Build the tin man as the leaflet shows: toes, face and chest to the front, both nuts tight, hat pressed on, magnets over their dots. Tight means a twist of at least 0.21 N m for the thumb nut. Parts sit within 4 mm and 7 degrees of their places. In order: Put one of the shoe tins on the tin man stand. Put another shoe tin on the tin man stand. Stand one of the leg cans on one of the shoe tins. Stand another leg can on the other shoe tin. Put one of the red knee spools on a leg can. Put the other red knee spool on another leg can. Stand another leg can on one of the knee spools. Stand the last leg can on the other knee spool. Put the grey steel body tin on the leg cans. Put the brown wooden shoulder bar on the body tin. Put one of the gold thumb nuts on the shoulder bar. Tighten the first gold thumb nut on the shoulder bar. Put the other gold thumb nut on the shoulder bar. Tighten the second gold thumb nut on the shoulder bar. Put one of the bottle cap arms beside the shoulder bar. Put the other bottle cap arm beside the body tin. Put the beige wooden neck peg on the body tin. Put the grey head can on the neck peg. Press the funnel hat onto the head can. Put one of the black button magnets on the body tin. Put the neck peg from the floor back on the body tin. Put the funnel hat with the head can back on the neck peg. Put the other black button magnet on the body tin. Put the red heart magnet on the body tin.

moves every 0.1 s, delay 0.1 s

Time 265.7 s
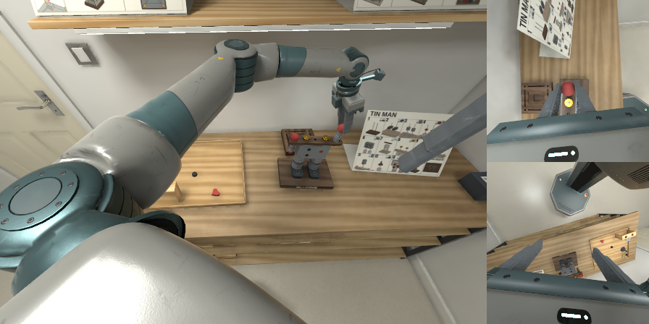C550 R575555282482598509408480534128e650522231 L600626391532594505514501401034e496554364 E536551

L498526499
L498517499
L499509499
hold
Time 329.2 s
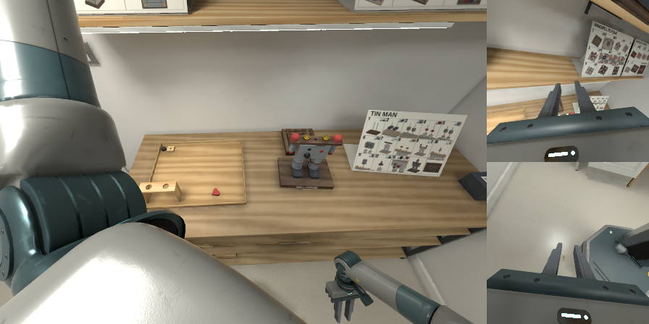C550 R598739243508583445401499485030e620625226 L528494376543549576586454480035e424491350 E536551

R499504499
hold
hold
hold
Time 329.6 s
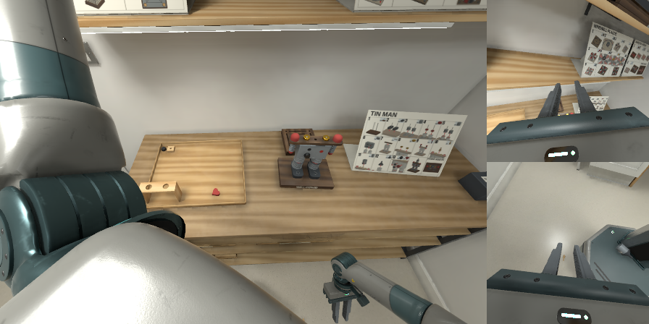C550 R597740243509583445401500484030e619626226 L528494376543548576586454480035e424490350 E536551

hold
hold
R500500500 L500499497
R500500501 L501499497
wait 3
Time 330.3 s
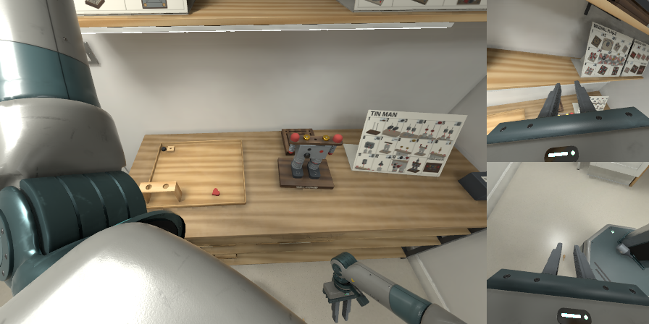C550 R597741244509583445401500484030e619626226 L528494376543548576586454480035e424490350 E536551

hold
R500500499
R500502499 L500501498
R500506499e499507501 L500505498e501505500
R499510499e499511501 L500510498e501510500
R500514499e500516500 L499514498e501516500
R500518499e500520501 L500518498e501520500
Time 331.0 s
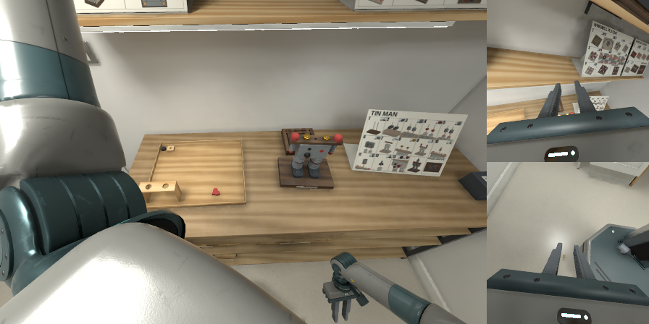C550 R597741244509583445401500484030e619627226 L528494376543548576586454480035e424491350 E536551

R500522499e500524501 L500522498e501524501
R500527499e499527501 L500526498e501527501
R500530500e497529502 L500530498e501530502
R500533500e495531502 L500532498e501531502
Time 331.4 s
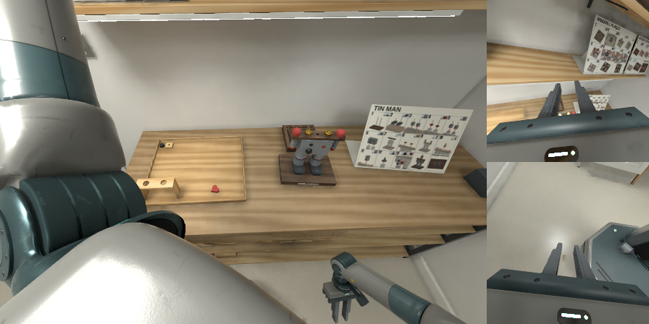C550 R597741244509583445401500484030e618627226 L528494376543548576586454480035e424491350 E536551

R500532499e496531502 L499532498e501531502
R500531499e497530502 L499530499e501530502
R500528499e499528501 L499528498e501529501
R500527499e499528501 L500527498e501529501
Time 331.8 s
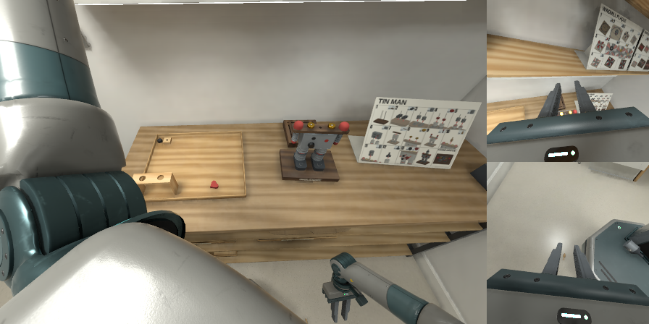C550 R597743244509583445401500484030e617628227 L528496376543548576586454480035e424492351 E536551

R500526499e500527500 L500525498e502528501
R500526499e500528501 L500525498e502528501
R500527499e499528501 L500526498e502528501
R500527499e499528501 L500527498e501528501
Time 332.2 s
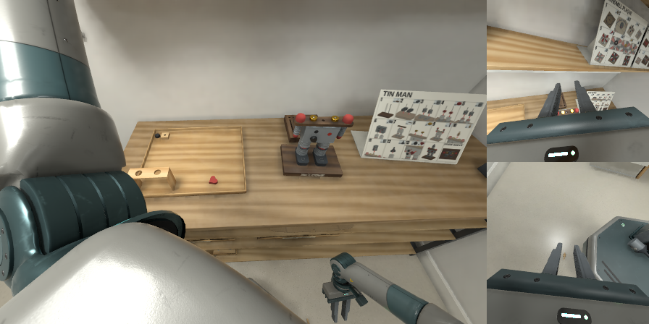C550 R597742244509583445401500484030e617628227 L528496376543548576586454480035e424492351 E536551

R500526499e499527501 L500526498e501527501
R500526500e499527501 L500525499e501527501
R500525500e500527501 L500525499e501527500
R500526500e500528501 L500525499e501528500
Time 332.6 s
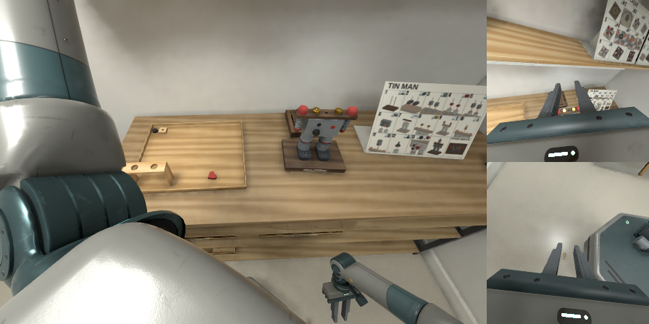C550 R597743244509583445401500484030e617628227 L528496376543548576586454480035e424492351 E536551

R500527499e500529501 L500527498e501529501
R500528499e500529501 L500527498e501529501
R500529499e499529501 L500529498e501530501
R500528499e499529501 L499528498e501529501
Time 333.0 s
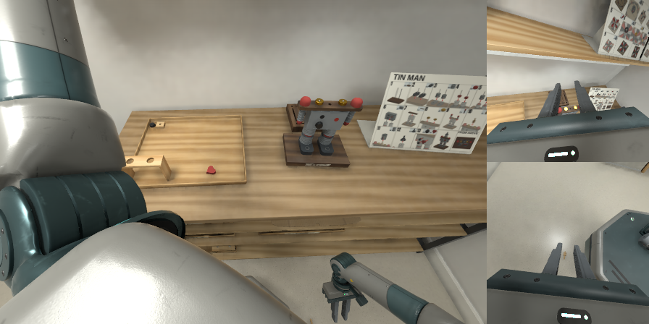C550 R597742244509583445401500484030e618628227 L528496376543548576586454480035e424492351 E536551

R500527500e499528501 L499527498e501529501
R499527500e499528501 L499526498e501528501
R499526500e500528501 L500526498e502528501
R500528499e499529501 L500527499e502529501
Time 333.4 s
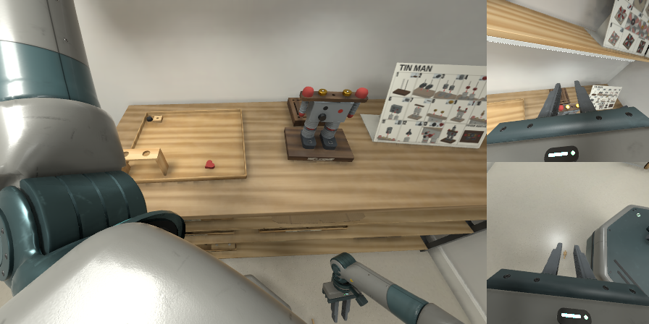C550 R597742244509583445401500484030e617628227 L528496376543548576586454480035e424492351 E536551

R500527499e500528500 L500527499e502529501
R500527499e500528500 L500526499e501528501
R500527500e499528501 L500526498e501528501
R500526500e499528501 L500526498e501527500
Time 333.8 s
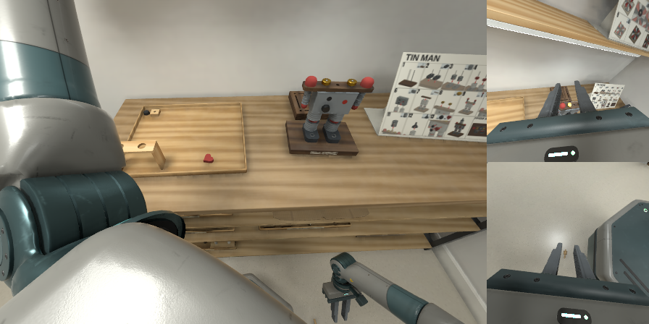C550 R597742244509583445401500484030e618628227 L528496376543548576586454480035e424492351 E536551

R500527500e499528501 L500527498e501528501
R500527499e499528501 L500527499e501528501
R500526499e500527501 L500525499e501528501
R500527499e499528501 L500526499e501528501
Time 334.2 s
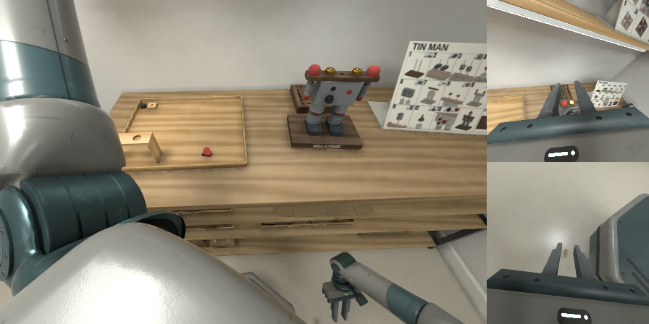C550 R597742244509583445401500484030e618628227 L528496376543548576586454480035e424492351 E536551

R500527500e499528501 L500526498e501528501
R500527500e499528501 L500527498e501528501
R500527500e499528501 L500527498e501528501
R500526500e500527500 L499526498e501528501
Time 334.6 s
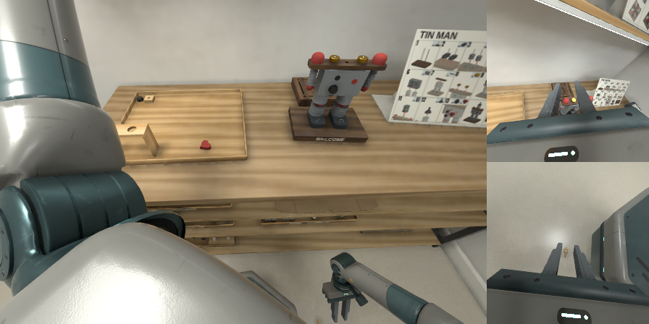C550 R597743244509583445401500484030e618628227 L528496376543548576586454480035e424492351 E536551

R500526499e500527500 L499525499e501528501
R500526499e500527500 L499525499e501528501
R500526499e500527501 L500526499e501527500
R500525500e500527500 L500525498e501527500
